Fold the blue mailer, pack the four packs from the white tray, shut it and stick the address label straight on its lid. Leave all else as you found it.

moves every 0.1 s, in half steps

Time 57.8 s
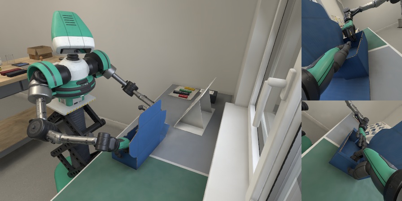C525 R472662431510599513547484587013t516535623i524563625m506563624r490543557l478541554e382627427 L492672475469586459511546588028t552395574i526359601m504346602r483355597l460377585e466636582

R500548500489502511500t501516494i498491497 Lt501500500
R500550500489502513500 Lt501500500
R500550500491502514500t501518494m499492498r500499501e502500501 Ll500501501
R500552500491502514500t501519493i499492498 Lt499500500l500502502
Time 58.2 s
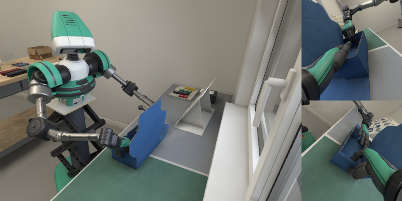C525 R472663431506600503548494587010t516535622i523560624m506560623r490543555l479541553e383625426 L492672475469586459511546588028t553395574i526359600m504346602r483355597l460377585e466636582

R498554499491502514500
R498554499491502514500t502521491i499492497m500493497r500500502l500501499 Ll500499499
R498554499491502514500t502522491 Lt501500501l500499499
Rt502523491i499493498 Ll500499499
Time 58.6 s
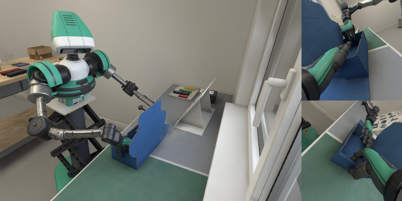C525 R473664430501600494548505587006t517536622i522557622m506557622r490543553l478542552e384624426 L492672475469586459511546588028t553395574i526359600m504346602r483355597l460376584e466636582

Rt502524490m499494498 Lt499500500l500501500
Ri499494498r500500503l500500499 Lt498500500
hold
R496548499 Lt497499500l501500500
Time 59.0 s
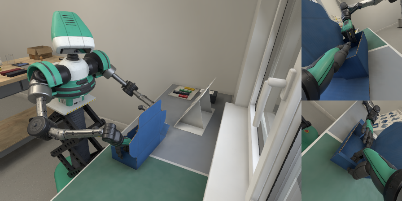C525 R473664431501600494548505587005t517536622i522556623m505556622r490543553l478542551e384624426 L492672475469586459511546588028t551395574i526359600m504346602r483355597l460377584e466636582

R495540496514502503500 Lt498499500
R495530496525502497500t502525489 L501512498
R494520493530502494500
R494514493528504493500
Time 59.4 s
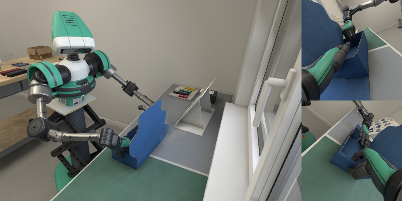C525 R473663431507600507547491588006t516534623i522556623m505556622r490544556l478542551e383625426 L492672475469586459511546588027t550394574i526359600m504346602r483355597l461377584e466636583

R496522494515504499500 L500510500l499500501
R497530497502504505500
R499538497496504511500r500499499
R498544499493504512500 Ll499499499
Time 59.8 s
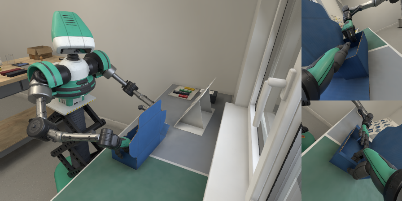C525 R473663431507600505547492588006t516534623i522555622m505555622r490544556l478541551e383626426 L492672475469586459511546588027t549394574i526359600m504346602r483355597l460377585e466636583

R497546497496504511500 Ll500500499
R497548497498504512500 Lt501500500l500501500
R496550499498504512500 Ll500500499
R496550499498504512500 L501512496l500501501
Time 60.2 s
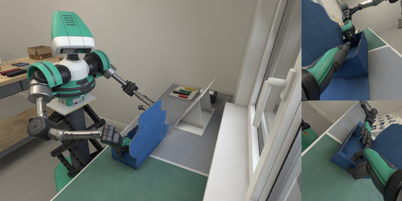C525 R473663431503600497548501588004t516535623i522554622m505554621r490543554l478542551e384625426 L492672475469586459511546588027t550394574i526359600m504346602r483355597l460377584e466636582

R496552499498504512500 Lt502501500
R496552499498504510500 Lt503502500
R496552499501502509500 Lt502501500l501501502
hold
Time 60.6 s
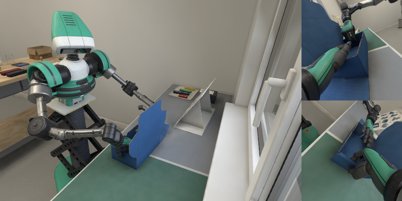C525 R473664430501600493548506588004t516536622i522555622m505554621r490543553l478542551e384624426 L492672475469586459511546588028t553396574i526359600m504346602r483355597l460378586e466636582

Lt501500500l501500500
Lt499500500l500499499
R496548499508504507500
R495540496516504502500 Lt499499500l499499499
R494530493525502497500
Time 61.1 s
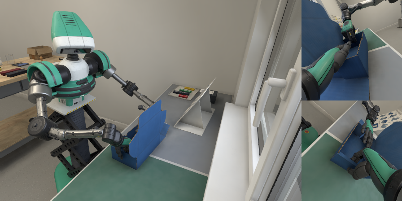C525 R473664431502600496548503588004t516535623i522554622m505554621r490543554l478542551e384625426 L492672475469586459510546588028t553395574i526359600m504346602r483355597l460377585e466636582

R494520493528502493500 Lt499499499
R494514493528504493500 L501510498t499500499
R496522494518504498500 Ll500500499
R497530497504504506500 Lt499500500
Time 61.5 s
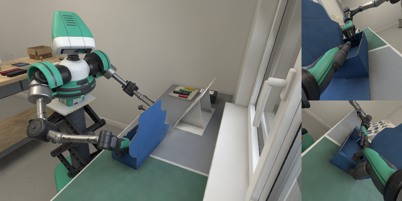C525 R472663431508599509547488588005t516534623i522554622m505554621r490545557l478542551e382626427 L492672475469586459510546588027t552395574i526359600m504346602r483355597l460377585e466636583

R499538497496504511500 Lt500500501l499500500
R499544497493504512500 L501510498l500500501
R497546497496504511500 Lt500500501
R497548497498504512500 Lt498500500
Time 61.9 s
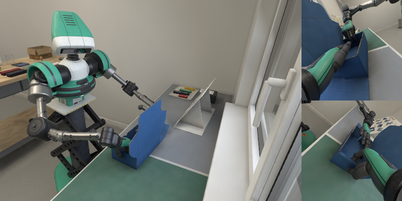C525 R473663431505600501547496588004t516535623i522554622m505554621r490544555l478542551e383625427 L492671475468586459510546588028t552395574i526359600m504346602r483355597l460376585e466636582

R497550497498504512500 Lt499500500l500500499
R496550499498504512500 Li500500499l500500499
R496552499498504512500 Lt499500500
R496552499498504512500 Lt499499500l500501501
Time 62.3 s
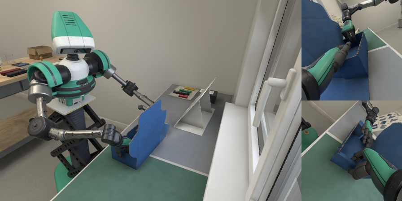C525 R473664431502600495548503588004t516535623i522554622m505554621r490543553l478542551e384625426 L492671475468586459510546588026t550395574i526361602m504346602r483355597l460377584e466636582

Lt499499500i501496495
hold
Ll501501502
Lt503502500
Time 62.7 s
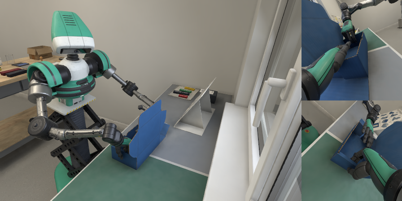C525 R473664431501600493548506587004t516535622i522554622m505554621r490543553l478542551e384624426 L492671475468586459510546588026t551394574i527360601m504346602r483355597l460378586e466636582

Rt501519493i500497499m500498499r500500502 Li500497496l500500501
R494540498t500507498i500499500m500499500r500500501 Lt502501500
R494526500506502507500t500499500i500501500m500501500r500500501 Lt502501500l500501501
R492514499507502505500t500499500 Lt502501500l500503502
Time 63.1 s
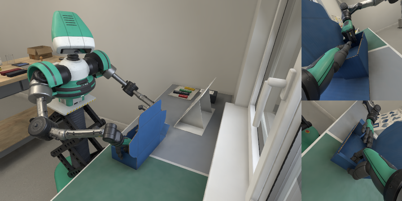C525 R473664431500600494548506588007t516533623i522555622m505555621r490543552l478542551e384624426 L492671475468586459510546588028t554396574i526360601m504346602r483355597l460378587e466636583

R493502497507502503500t500499499i500502500m500502500r500500501 Lt501500500l500499498
R493490497508502501500i500503500m500503500 Lt501500500l500498498
R497484497509502499500t501494500i500507501m500507501r500499502l500499501 Lt499500500l499497497
R499486497507502498500t500487501i501517502m500516502r500498506 Lt496499500
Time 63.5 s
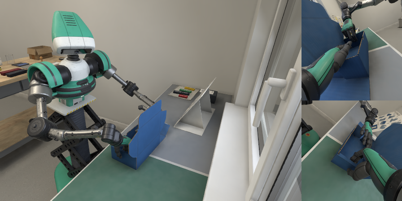C525 R471662431499600499548501588015t516531622i522561623m505560622r490543554l477541551e384624426 L492671474469586459510546588028t555396574i526360601m504346602r483355597l460377585e466636583

Rt499483502i501524502m501524503r500498509l501498505 Lt495498500l499499499
Ri501525501m501523502l501499503 Lt498499500
Ri501512500m501517501r500500503l501499506 Lt497499499l500501500
Ri501500500m501509500r500500502 Lt498499499l501502502
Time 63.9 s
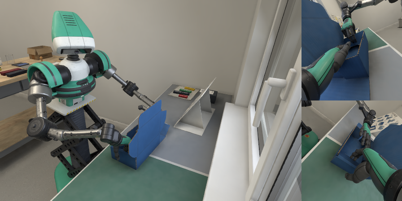C525 R471661431500600500549500587057t515515624i523587625m506586625r490541562l478539555e383624426 L492671474469586459510546588027t551395574i526360601m504346602r483355597l460376584e466636583

Rt500499500i500493500m501501500r500500502l501500504 Ll500501500
R500504500i500493500m500492500r500500502 Lt499500500
Ri500494500m499490500r500500502
Ri500494500 Lt499500501l500501500
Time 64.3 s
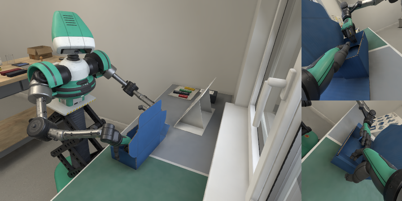C525 R471661431500600500549500587055t515513624i524583625m506584625r490541565l479539560e383624426 L492672474469586459510546588026t549394573i526359601m504346602r483355597l460377584e466636583

R500502500 Ll501500500
Rm500497500 Ll501500501
hold
R501504498503500499500t500504500i500499500m500499500 Ll500500501
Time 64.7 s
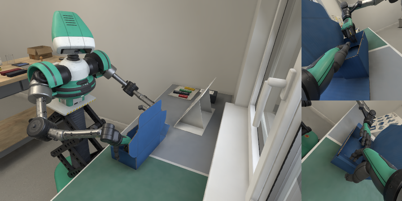C525 R471661431500600500549500587052t515513624i524581625m506581625r490540565l479539560e383624426 L492672474469586459510546588026t549394574i526359601m504346602r483355597l461377585e466636583

R500506496506500496500i500500501m500501500
R500506496508500495500t500504500 Lt500500501l499500500
R498506495508500497500t500504500
R498508495510500497500t500504500i500500499 Lt501501500
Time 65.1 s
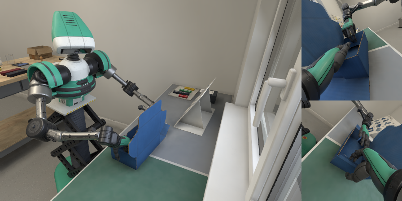C525 R471661431503600505549494587049t515518624i524582626m506582625r490541565l479539560e382625426 L492672475469586459510546588027t550394575i526359601m504346602r483355597l460377585e466636583

R498510495510500495500t500504500
R500512496508500497500t500503500 Lt502501500
Rt500503500 Lt503501500
Rt500503500
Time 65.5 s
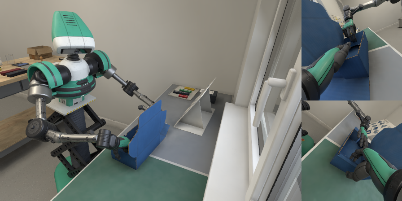C525 R471661431507599510548488587045t515522624i524582625m506582625r490541564l479539560e381626426 L492671475469586459510546588028t552395575i526359601m504346602r483355597l460377585e466636583

Rt500503500
R500512496t500503500 Lt499500500
Rt500503500 Lt499499499
Rt500503500r500499502
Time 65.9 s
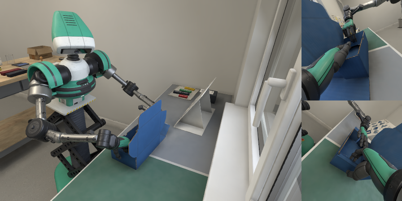C525 R471661431507599510548488587041t515526624i524582625m506582625r490541564l479539560e381626426 L492671475469586459510546588027t552395574i526359601m504346602r483355597l460377585e466636583

R500512496499500504500t500503500
R500514496t500503500
Rt500503500
R500518496500502504500t500503500
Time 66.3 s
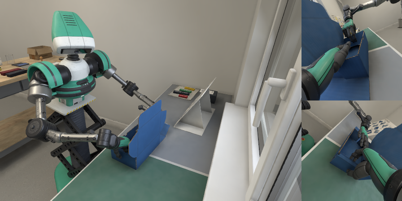C525 R471661431506599509548489587038t515530624i524583625m506582625r490541564l479539560e381626426 L492671475469586459510546588027t552395574i526359600m504346602r483355597l460377585e466636583

R500522496498502506500
R499528497495502507500t500498499 Lt499500501
R499534497495500507500t500505498i499496500m500496499r500500501l500500499e501500498
R500538496495500507500r500500501l500500498 Ll501500501
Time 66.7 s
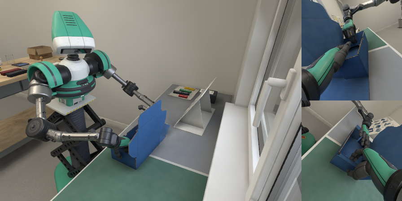C525 R472663431505600504548494587035t516530624i524581625m506580624r490542560l479539559e382626426 L492671475469586459510546588027t551395574i526359600m504346602r483355597l460377585e466636583

R498540495495502509500m500497500r500500501l500500497
R498544495496502509500 Lt499500500l501500500
R496546494496502509500t500507498i500497500r500498503l500501498 Ll500503503
R496548494t500508498m500498500r500498503l500501498 Lt501501500l500503503
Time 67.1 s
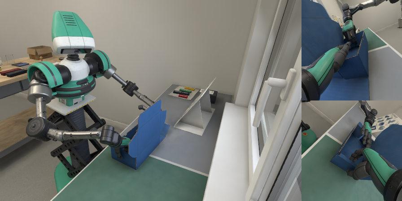C525 R472664432504600499548499588034t516530624i523579625m506579625r490543557l478540556e382625426 L492671475469586459510546588027t550395574i526359600m504346602r483355597l461379588e466636583

R495548492t500510498i500497500 Lt501500500l499498497
R493548491503502508500t501511497i500497500m500497499r500499503l501501498
R493548491t501513497i500497500 Ll498495493
R493550491t501514496i500497500m500497500r500499503
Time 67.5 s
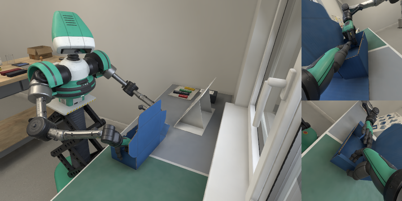C525 R472665432503600497548502588033t516529624i524577625m506576624r490543555l479541553e383625426 L492671475468586459510546588027t552395574i526359600m504346602r483355597l460379587e466636582

Rt501515496i500497500l500500499 Ll499497495
R492548488t501517496i499496500m500498500r500500503 Ll499498495
Rt501518495m500498500r500500502l500501498 Ll499498495
Rm500498499 Ll500498495
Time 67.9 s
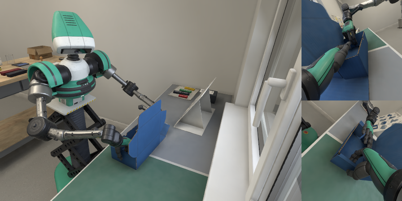C525 R472665432503600496548502588031t516529624i523575625m506575624r490543554l478541552e383625426 L492671475468586459510546588027t552395574i526359600m504346602r483355597l460377586e466636582

R492540488511504506500t501520493i500496499m500497499 Ll500498494
R490526488514504503500t501521493i500496499m500497499r500499503l501500501 Lt501500500
R490512488517504500500t502522492i500495499m500497499 Ll500500498
R492500488518502498500t502523492m500496499 Lt501501500l500499499
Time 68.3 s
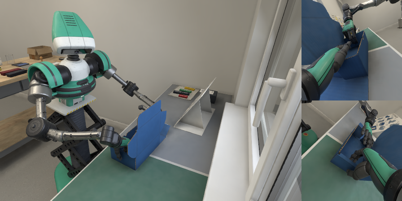C525 R471664431503600501548498588029t515529624i523574625m506573623r490544556l478542553e382625426 L492672475468586459510546588028t553395574i526359600m504346602r483355597l460376581e466636583

R495496492518502498500t502526491i499493499m500494499 Ll500499500
R498496495517504496500t502527490i499492499 Lt501501500
R499498497517502496500t502527490i499492499m500494499 Ll500500502
R499498497515502495500t503529489i500493499m500495499l500500499 Ll500501502
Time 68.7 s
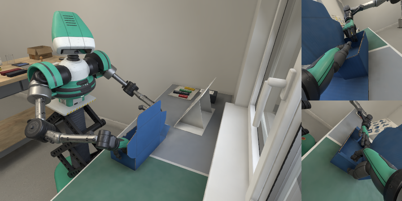C525 R471663430506599509548489587017t515535624i522567624m506567623r490544557l478542553e381626426 L493671474468586460510545589028t554396574i526359600m504346602r483355597l460375581e466636583

R500500500515502495500t503529489i500493499m500495499r500499500 Ll500501502
R502500501515502495500t503531487i500493498m500494499
R501500503515502495500t503532486i500493498m500494499r500499499 Lt499500500l500501502
R503500503514500497500t503532485i499493498m499494498
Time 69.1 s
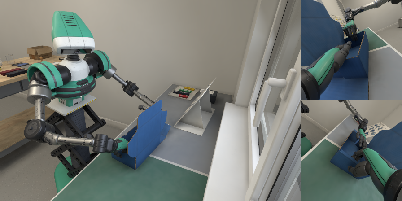C525 R470662430511598517548480586006t516542623i523563623m506563623r490544558l478542552e380627426 L493671474468586460510545589028t553396574i526359600m504346602r483355597l460376583e466636583

R504506501510500497500i499493498m499493498l500500499 Ll500502503
R503514503504502501500i499492498 Ll500501501
R503522503499502504500t502528486 Lt501500500l500501501
R503532503496502505500
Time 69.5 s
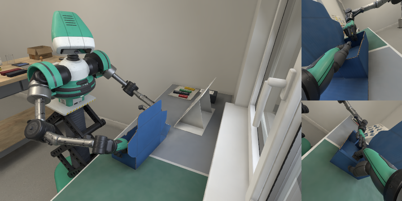C525 R471662430512598517547479586004t516543623i523562623m506561623r490544558l478541551e380627426 L492671475468586460510545588028t553396574i526359600m504346602r483355597l460377585e466636582

R505538504495502507500t503528486 Ll500501501
R504540506496500509500m500494497 Lt499499499
R504544506496500511500 Ll501501501
R504548506494502511500 Ll501500500
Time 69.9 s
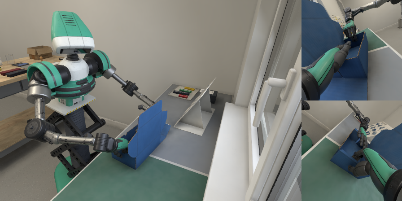C525 R471662430510599512547485587004t517543623i523562624m506562623r490544557l478541551e380627426 L492671475468586460510545588027t552395573i527359600m504346602r483355597l460378586e466636582

R504550506496502516500 Lt499500500
R502550507500500522500 Ll500499500
R502552507505500527500r500499499
R501554509506502530500 Lt500500501
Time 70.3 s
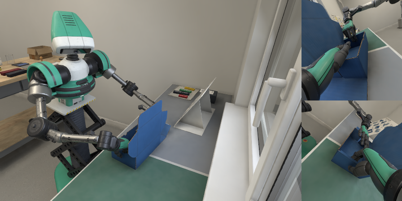C525 R470662430503599510548490587004t516543623i523562624m506562623r490544556l478542551e384625426 L492671475468586460510545588027t551395573i527359600m504346602r483355597l461377585e466636582

R499554508505502526500 Ll499500500
Ll499499499
Li500500499
Lt499500500
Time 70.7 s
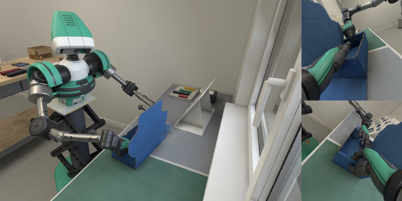C525 R470662430498599510549492587004t514542623i522561624m506561622r490544555l478542551e386624427 L492671475468586459510546588027t551395574i526360601m504346602r483355597l460376585e466636582

Li500500499l500501500
R500550506501502513500t502515494i500496499m500497499 L507498503501498496500t499500500i500496495
R502540507492502510500t499500500i500499500m500499500 L514472514506492485500t499500500l500500499
R503530508487502506500t500499500i500501500m500501500 L521448523508486478500t502501500l500499500e519468558
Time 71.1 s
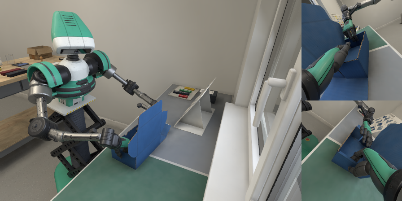C525 R471663431499600505549497587007t514539624i523561624m506561622r490543554l478542551e384625426 L494667477477589461510542590027t549394574i526360601m504346602r483355597l460377584e467635586

R504518506484500503500t500499500i500502500m500502500r500500501 L524434533512484481500t504501500
R503496503489502500500t500501499i500504500m500503500 L526430540514480486500i501497496l500501501
R499468502501506498500t500501499i500504500m500504500 L527428547516476491500t503501500
R499444502510508495500t500488499i500510501m500510501r500499504l501499503 L528428551518476496500t502501500
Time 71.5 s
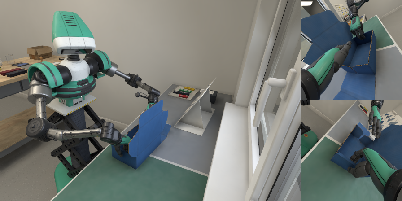C525 R471661431500600499551501586011t515538624i523565624m506564622r490543555l478542551e382624425 L500654485490594467501533594028t554396574i526360601m504346602r483355597l460378586e471625599

R497438503511512493500t500479500i501516501m500516502 L527428553518476498500
R498444506508518495500t500479500i501517501m500517502r500498507l501498506e483488487 L521444540513480499500
R502454511505524498500t500487501i501510501m500510502r500499503l500499504e481490488 L510474519507490498500
R508466518502528501500i500503501m500503501r500500502l500500503
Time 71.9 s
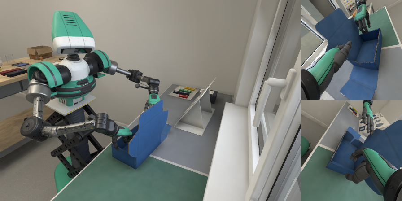C525 R472647433504600504563494577053t515515624i524584625m506583625r490541562l478539557e379622423 L504643493496597475488524596029t555396574i527360601m504346602r483355597l460377585e473618605

R512478530499530504500i500498500m500498500r500500502l500500502
R513486528497524503500t500499500i500496500
R507494515r500500502
R500500504i500499500r500500502l501500501 L500500500
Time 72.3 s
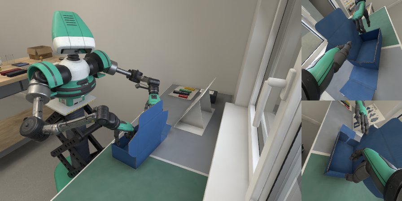C525 R474645437503600502573496568052t515514624i524580626m506581625r490541564l478539559e378622423 L505643493496597475489524596029t555396574i527360601m504346602r483355597l460377585e473618605

hold
Rr500499501
Rr500499501
hold
R498500499 L499500502
hold
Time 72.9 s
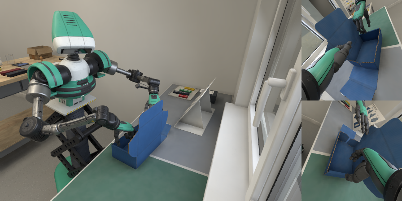C525 R474645437503600502573496568052t515513624i524580625m506581625r490540566l479539559e378622423 L505643493496597475489524596029t555396574i527360601m504346602r483355597l460377585e473618605

hold
hold
Lt503501501i500498497
Lt519518511i499507506m501507506r500509509l500501502
Lt521547530i498520517m501518515r502548523l502518514
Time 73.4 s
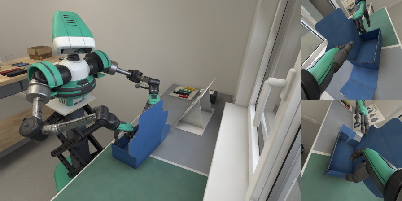C525 R473645437503600502573496568052t515513624i524580625m506581625r490540566l479539559e378622423 L505643493496597475489524596033t568407581i526366607m505351606r483362604l460378587e473618605

Lt499575543i498528519m502533519r505590505l511562514
Lt456588538m501533515r507586463l518578483
Lt446568519i499513506m501523508r505549450l513555460
Lt459534505m500514503r502513468l511518467
